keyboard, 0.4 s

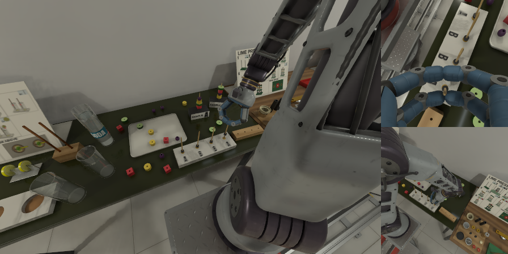R 150 378 354, -36 85 -38, -72 0 69, 0, tips 18 -6 129, 18 5 129, -18 8 131, -18 -7 131. Base. Head -21 48. Camera 519, 0 75 66, 100 0 0

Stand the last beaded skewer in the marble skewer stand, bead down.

> f5 s1
